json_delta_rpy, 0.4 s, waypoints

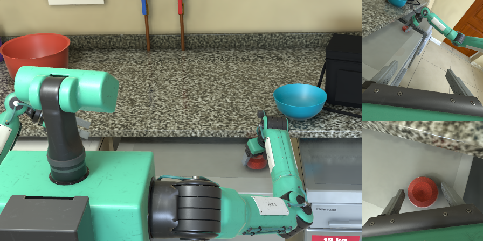R 801 -400 30, 48 23 -85, 46 -89 2, 84. L 567 109 273, 10 -89 -46, -94 -23 24, 110. Camera -921 -344 1119, 87 10 -48, 9 -100 -5

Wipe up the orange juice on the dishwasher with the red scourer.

{"right": {"position": {"x": -11.6, "y": -6.0, "z": 21.7}, "rotation": {"roll": 0.0, "pitch": 0.1, "yaw": 0.0}, "grip": 0.90}, "left": {"position": {"x": -0.1, "y": 0.0, "z": 0.0}, "rotation": {"roll": 0.0, "pitch": -0.1, "yaw": 0.0}}}
